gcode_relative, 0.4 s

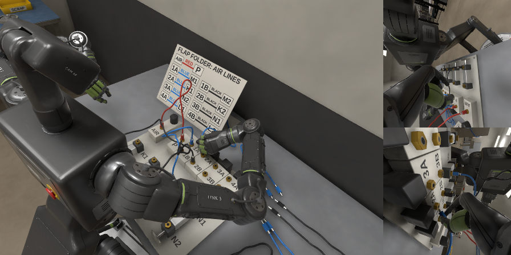R 436 -136 76, 14 76 -64, -98 18 0, 0, tips 21 39 123, 16 57 125, 7 45 63, -10 43 56, -22 42 51. L 292 238 211, 31 -53 -79, 86 50 0, 13, tips 15 -27 124, 15 -67 125, 6 -44 74, -10 -41 66, -21 -39 60. Base. Camera -120 -462 826, 58 40 -71, 61 -79 6

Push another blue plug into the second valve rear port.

T1 G91 G1 X-0.6 Y-2.1 Z0.9
T1 M100 (thumb) -1.1 -0.4 0.2
T1 M100 (index) 0.7 -0.6 -1.8
T2 G91 G1 X0.0 Y0.0 Z0.0 A0.0 B0.0 C0.0 S12.6
